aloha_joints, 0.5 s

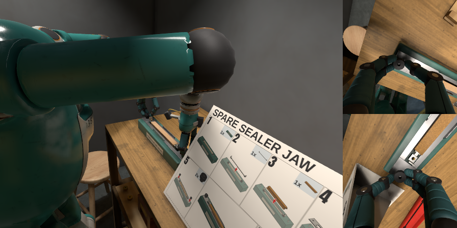R joints 100 42 -98 97 97 -67 24, 439 -68 77, 0 0 -100, 65 76 0, 19, tips 0 -20 145, 12 17 147, -12 16 146. L joints 65 70 -63 119 -97 85 9, 383 245 81, 0 0 -100, 59 -81 0, 18, tips 0 19 145, 12 -15 147, -12 -19 147. Torso joints 488. Base. Camera 182 -606 486, 31 85 -42, 94 -32 5
[1.138, 1.223, -1.096, 2.072, -1.699, 1.481, 0.150, 0.14, 0.000, 0.019, 0.145, 0.012, -0.015, 0.147, -0.012, -0.019, 0.147, 1.744, 0.725, -1.711, 1.701, 1.696, -1.163, 0.417, 0.15, 0.000, -0.020, 0.145, 0.012, 0.017, 0.147, -0.012, 0.016, 0.146, 0.488, 0.000, 0.000, 0.000]

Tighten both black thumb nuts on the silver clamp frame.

[1.154, 1.229, -1.111, 2.077, -1.695, 1.473, -0.417, 0.00, 0.000, -0.009, 0.130, 0.012, 0.003, 0.138, -0.012, 0.006, 0.136, 1.773, 0.727, -1.744, 1.717, 1.708, -1.134, 1.086, 0.00, 0.000, 0.010, 0.130, 0.012, -0.004, 0.136, -0.012, -0.003, 0.137, 0.487, 0.000, 0.000, 0.000]
